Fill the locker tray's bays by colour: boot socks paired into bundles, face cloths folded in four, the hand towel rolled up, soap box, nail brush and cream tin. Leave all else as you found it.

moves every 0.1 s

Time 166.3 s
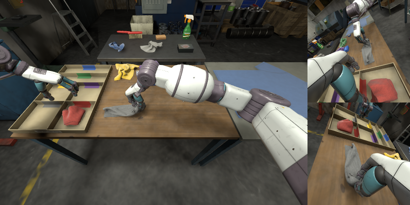C550 R476633355520597489416522549001t522548652i529571654m506569653e598586315 L380612356500600499406500466092t521498653i530386655m506386654e329544243 E500550

R483491503494491489500m500494497e464480524
R482492502495489489500e463480522
R481494500496488489500e462482519
R480496500496487489500
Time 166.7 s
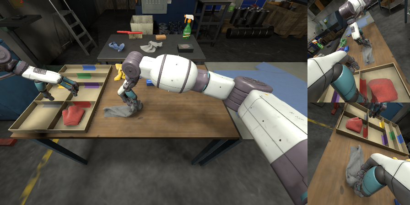C550 R470630356536592487414539534001t522548652i529571654m506568652e583579324 L380612356500600499406500466092t521498653i530386655m506386654e329544243 E500550

R481497500496488489500m501495498
R482499501496488489500
R482502500497490490500
R481504499499491490500
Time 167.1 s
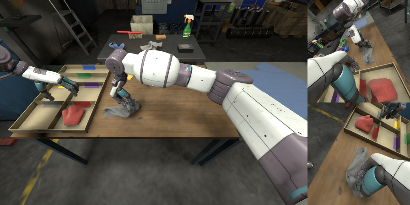C550 R463630356551585489417552518000t522548652i529571654m506568653e567574329 L380612356500600499406500466092t521498653i530386655m506386654e329544243 E500550

R482507497499492490500
R482507497499492490500
R484508497499492491500
R484509497499493491500
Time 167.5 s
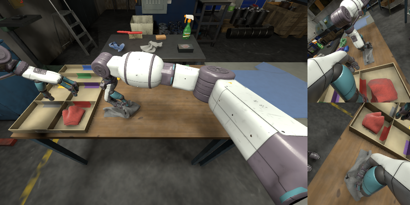C550 R457633355563577494423564508000t522548652i529571654m506568653e553572331 L380612356500600499406500466092t521498653i530386655m506386654e329544244 E500550

R487511497499494492500
R487511497499496492500
R490513498500497493500
R491515498500497493500
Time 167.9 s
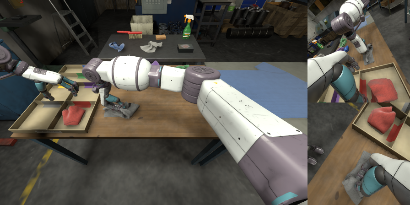C550 R452638354572570497430572503000t522548652i529570654m506568652e540572330 L380612356500600499406500466092t521498653i530386655m506386654e329544244 E500550

R494514499500498494500
R495510499500498496500
R497505501
Rm500495498
